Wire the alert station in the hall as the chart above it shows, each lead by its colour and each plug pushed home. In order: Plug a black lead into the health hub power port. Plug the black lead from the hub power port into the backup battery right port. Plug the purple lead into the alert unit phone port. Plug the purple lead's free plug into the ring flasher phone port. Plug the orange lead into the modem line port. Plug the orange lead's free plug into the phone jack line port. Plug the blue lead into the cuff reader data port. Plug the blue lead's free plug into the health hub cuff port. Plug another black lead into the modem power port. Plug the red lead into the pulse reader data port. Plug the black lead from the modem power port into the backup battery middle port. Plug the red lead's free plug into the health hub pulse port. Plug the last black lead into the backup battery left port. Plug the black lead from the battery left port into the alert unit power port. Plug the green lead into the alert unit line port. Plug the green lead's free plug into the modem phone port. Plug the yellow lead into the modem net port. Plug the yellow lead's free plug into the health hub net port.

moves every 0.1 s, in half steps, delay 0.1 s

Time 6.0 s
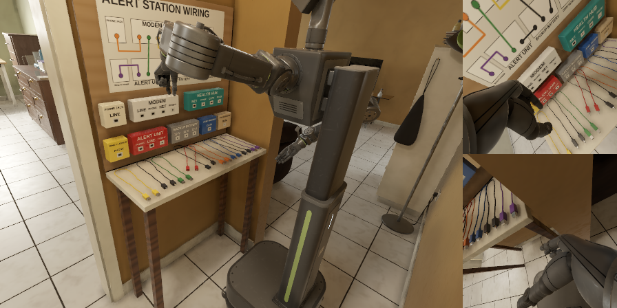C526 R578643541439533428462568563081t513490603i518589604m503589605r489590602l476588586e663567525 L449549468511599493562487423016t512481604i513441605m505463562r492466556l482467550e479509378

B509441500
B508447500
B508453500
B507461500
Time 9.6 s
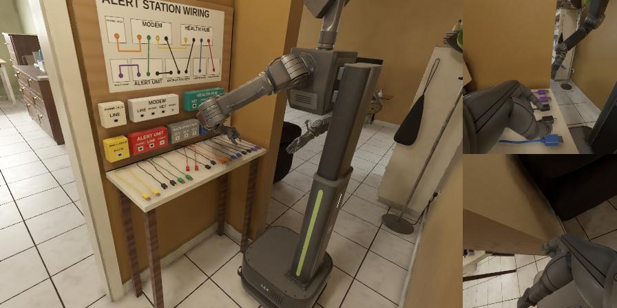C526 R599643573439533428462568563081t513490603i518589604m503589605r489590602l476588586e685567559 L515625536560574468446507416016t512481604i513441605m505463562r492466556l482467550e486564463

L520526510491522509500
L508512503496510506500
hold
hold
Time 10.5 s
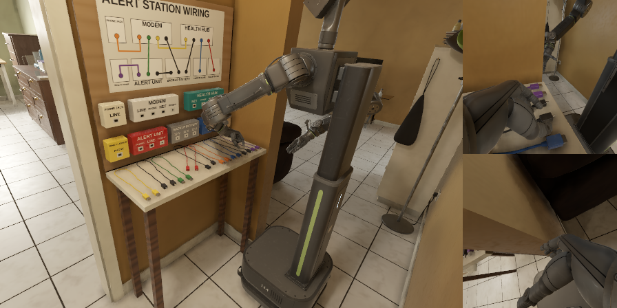C526 R599643572439533428462568563081t513490603i518589604m503589605r489590602l476588586e685567559 L519631538551574456435500424016t512481604i513441605m505463562r492466556l482467550e488568475

L517536503
L503524501
L502516499502500499500t500498500i500501500
L501508497t500496500i500504500
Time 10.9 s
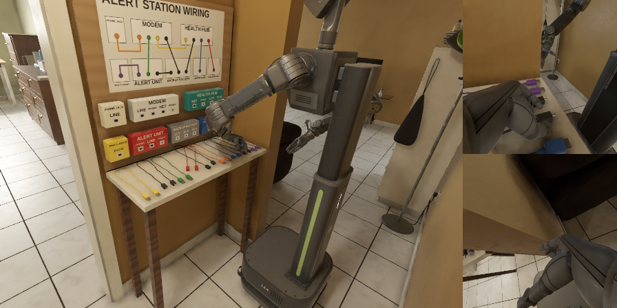C526 R599643573439533428462568563081t513490603i518589604m503589605r489590602l476588586e685567559 L523638539550575456434500425016t512481604i513441605m505463562r492466556l482467550e491571478

L503504496t500496500
Lt500496500i500504500
L501502497t500497500i500504500
L501500497t500497500i500504500
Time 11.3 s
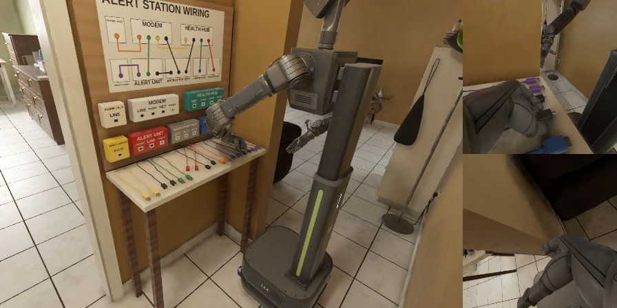C526 R599643573439533428462568563081t513490603i518589604m503589605r489590602l476588586e685567559 L524639539550575456434500425010t512477604i513444605m505464562r492466556l482467550e492572478

L503500496t500497500i500504500
L503498496t500497500i500504500
L503494496t500501500i500501500
L501484497t501495498i501505498m500500499r500500499l500500499
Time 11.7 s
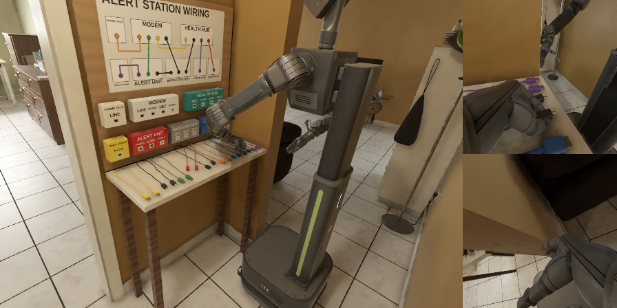C526 R599643573439533428462568563081t513490603i518589604m503589605r489590602l476588586e685567559 L524639539550575456434500425006t513474604i513448605m505464562r492466556l482467550e492572478

L501474497t501490497i502510497m500500497r500500497l501500498
L499462498t501486496i502512496
L500458500i502512496m500500497l501500498
L500468500t502485496i502514495m500500497r500500498l501500498
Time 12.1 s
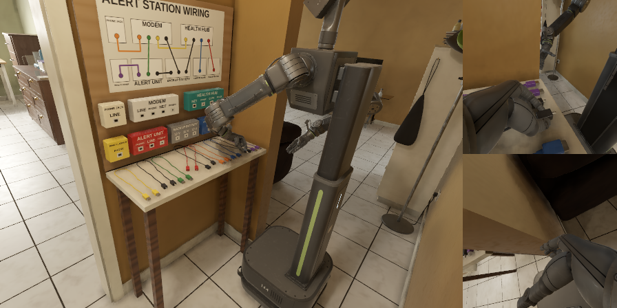C526 R599643573439533428462568563081t513490603i518589604m503589605r489590602l476588586e685567559 L524635539550575456434500425004t513473604i514450605m505463560r492466553l482467549e490571476

L499484498t502484495i502516494r500500498
Lt502483494m500500497r500500498l500500498
Lt502482494i503517493r500500498l500500498
Li503518493m500500498r500500498
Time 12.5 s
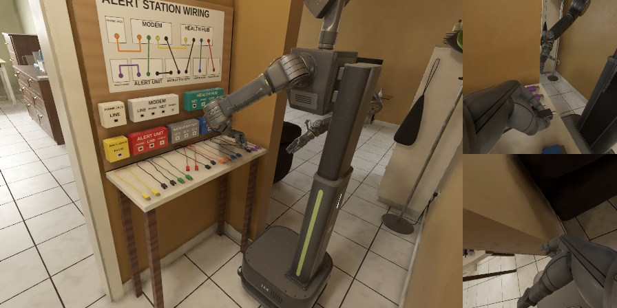C526 R599643573439533428462568563081t513490603i518589604m503589605r489590602l476588586e685567559 L524631539550575456434500425004t513473604i513450605m505463557r492467551l483467546e489569475

L500496500500498500500t502482493m500500498r500500498l500500498
L497472512499486507500e484480490
L493448528498468514500e473462475
L488430536499450521500m500499498r500499499l500499499
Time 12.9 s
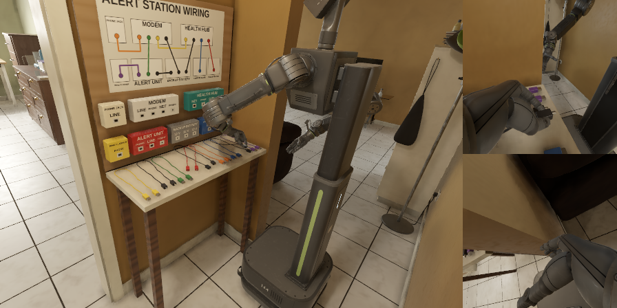C526 R599643573439533428462568563081t513490603i518589604m503589605r489590602l476588586e685567559 L523629540550576458438498422004t513472604i513449605m505463554r492467549l482467544e488568474

L487426539498434519500
L485440534500424513500
L484458527498418505500
L482470522500416496500i503519492r499499499l500499499
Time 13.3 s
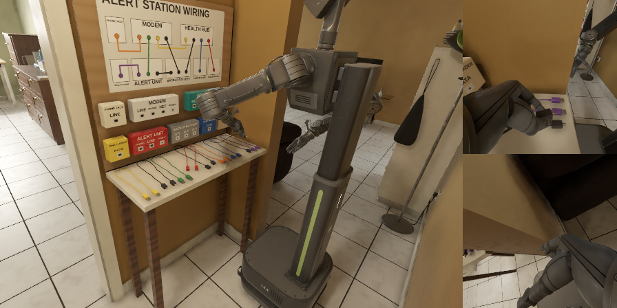C526 R599643572439532428462568563081t513490603i518589604m503589605r489590602l476588586e685567559 L521617548554581479475491403004t513472604i513449605m505462553r492466548l482466543e483559466

L478476519502416486500
L473474517503420474500e500486449
L470474512504422467500
L466472507501424460500
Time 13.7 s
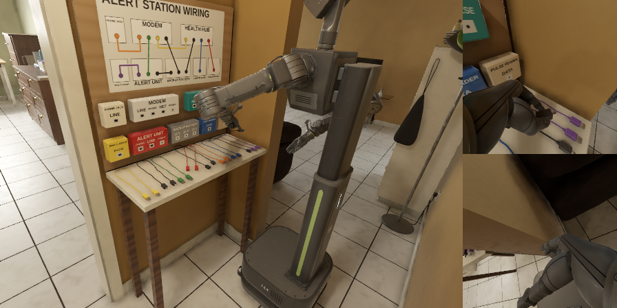C526 R599643572439533428462568563081t513490603i518589604m503589605r489590602l476588586e685567559 L516612553565575511526491404004t513472604i513449605m505462552r491465547l482465543e482556456

L464470504500426453500
L462468500498430448500
L459466497494432445500
L456466492490434441500
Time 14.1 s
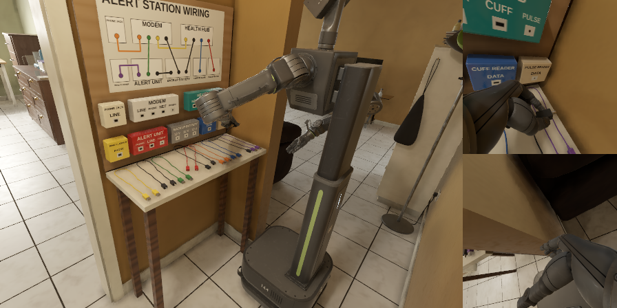C526 R599643572439533428462568563081t513490603i518589604m503589605r489590602l476588586e686567559 L510606555572555542561478424004t513472604i513449605m505462552r491465547l482465543e485557448

L455464488489436439500
L455464484488438437500
L454462482486440438500
L455460479484440437500
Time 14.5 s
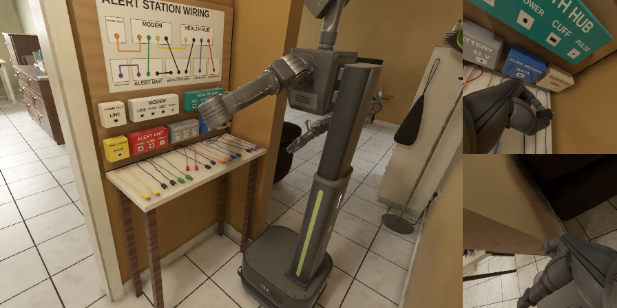C526 R599643572439533428462568563081t513490603i518589604m503590605r489590602l476588586e686567559 L501598553567531568571447454004t513472604i513449605m505462552r491465547l482465543e488558440

L454460477483442435500
L455460475483442435500
L456458472481444436500
L458458471481444436500e495464480
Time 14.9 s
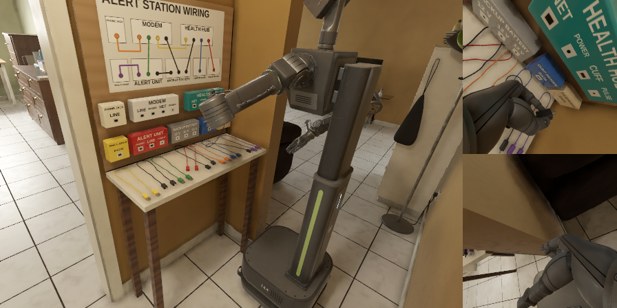C526 R599643572439533428462568563081t513490603i518589604m503589605r489590602l476588586e686567559 L492591550547516587554417486004t512472604i513449605m505462552r491465547l482465543e490555435

L456458472480446439500
L452464483483450444500
L448474498485458454500
L449488519489472472500
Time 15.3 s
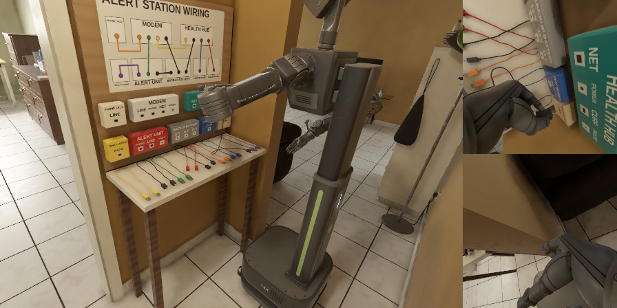C526 R599643572439533428462568563081t513490603i518589604m503590605r489590602l476588586e685567559 L482584546521513597520402509004t512472604i513449605m505462552r491465547l482465543e489549432

L454500533495484489500
L472504529
L487502515
hold
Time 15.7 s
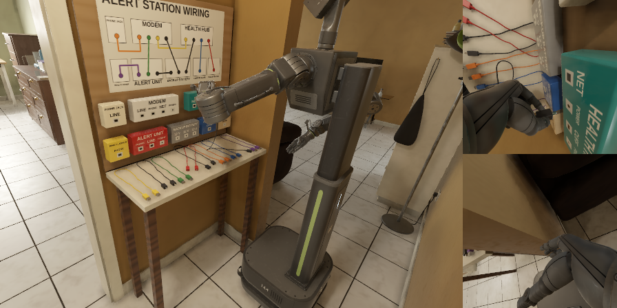C526 R599643573439533428462568563081t513490603i518589604m503589605r489590602l476588586e685567559 L475584551513515598510401514004t512472604i513449605m505462552r491465547l482465543e487552437

hold
hold
Lt503483494r500499500
hold
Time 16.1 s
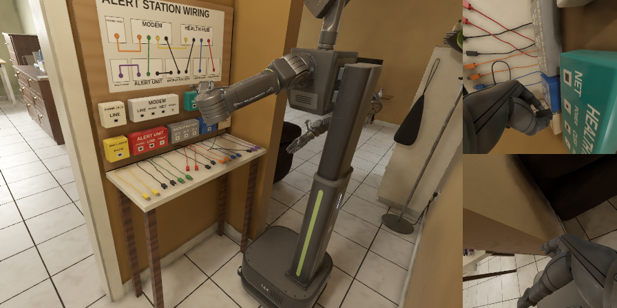C526 R599643572439533428462568563081t513490603i518589604m503589605r489590602l476588586e685567559 L474583551512515598511402514004t512472604i513449605m505462552r491465547l482465543e487553438

hold
L492498506496490497500
L482498513496480495500
L482498517496482495500
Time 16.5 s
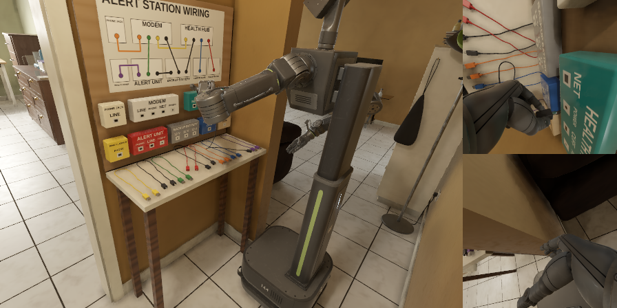C526 R599643572439533428462568563081t513490603i518589604m503589605r489590602l476588586e685567559 L473583551509516598509402515004t513472604i513449605m505462552r491464547l482465542e487553439

L484498514
L493498508
hold
hold
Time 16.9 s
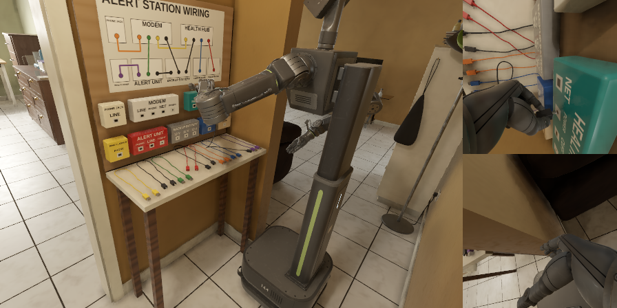C526 R599643573439533428462568563081t513490603i518589604m503589605r489590602l476588586e685567559 L470583554504517598507402517004t513472604i513449605m505462552r491464547l482465542e486555442

hold
hold
hold
hold
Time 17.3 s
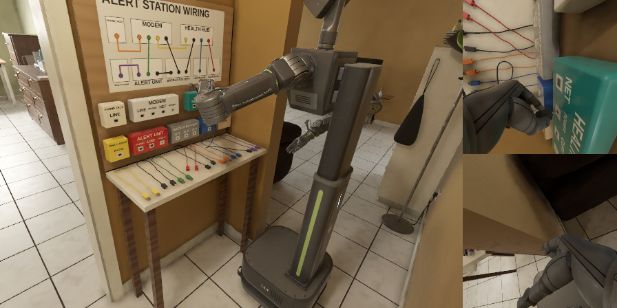C526 R599643572439533428462568563081t513490603i518589604m503589605r489590602l476588586e685567559 L470583554503517598507402517004t513472604i513449605m505462552r491464547l482465542e486555442

L500500500
hold
L499498503
L497498504
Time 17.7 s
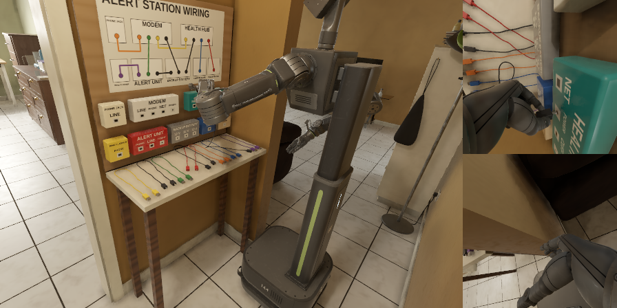C526 R599643572439533428462568563081t513490603i518589604m503589605r489590602l476588586e685567559 L470583554504517598507402517004t513472604i513449605m505462552r491464547l482465542e486555442

L494498505496498497500
L494498505496498495500
L495498504496500495500
hold
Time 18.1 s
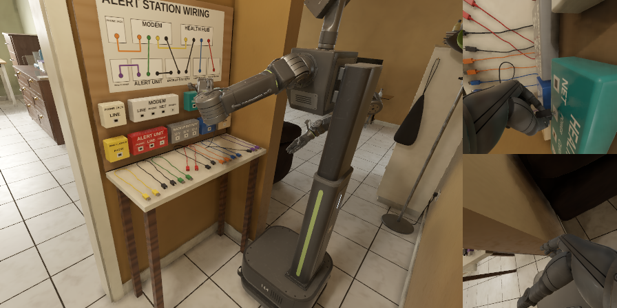C526 R599643572439533428462568563081t513490603i518589604m503589605r489590602l476588586e685567559 L469583555503519598505402519004t512472604i513449605m505462552r491464547l482465542e485555444

L499498503
hold
hold
hold
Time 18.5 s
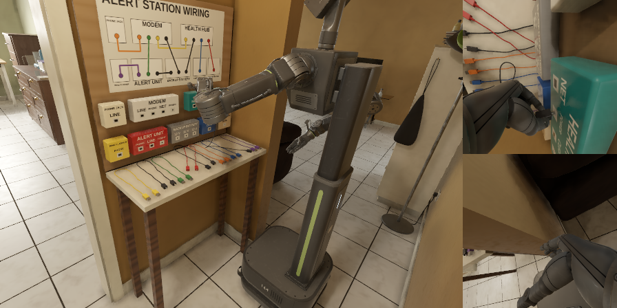C526 R599643572439533428462568563081t513490603i518589604m503589605r489590602l476588586e685567559 L469583555504520598504402519004t511472604i513449605m505462552r491464547l482465542e485555444

L494498505496500495500t505483494
L489496510494502492500t506482493i504520491
L486496513491504491500t506481493
L487496515491504491500
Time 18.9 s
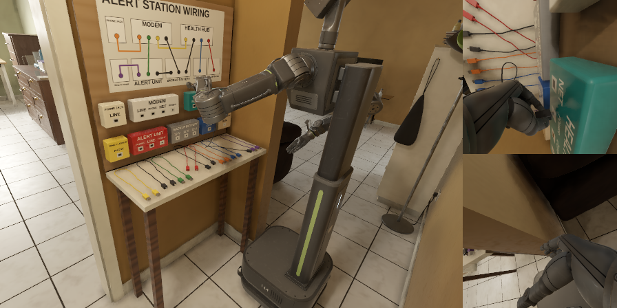C526 R599643572439533428462568563081t513490603i518589604m503589605r489590602l476588586e685567559 L469583555505522597501402522004t511472604i513450605m505462552r491464547l482465542e485555446

L489496514494504492500
L489498514495502494500
L492498511
L493498510499500498500
